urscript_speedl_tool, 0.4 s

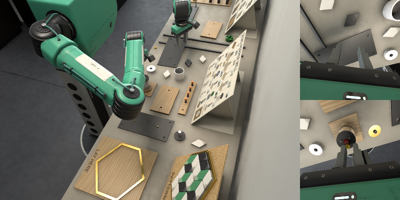R -130 855 891, 0 100 0, -51 0 -86, 16. L 96 848 1104, 2 100 0, -79 1 -61, 39. Base. Camera 975, -7 77 64, 100 10 0

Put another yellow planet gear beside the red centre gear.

speedl(in_tool([0.132, 0.104, -0.027, 0.00, 0.00, -0.31]), a=5) # right
rq_move(117) # right
speedl(in_tool([0.051, -0.124, 0.022, 0.07, 0.02, -0.72]), a=5) # left
rq_move(181) # left
set_base([0.000, 0.000, 0.000])
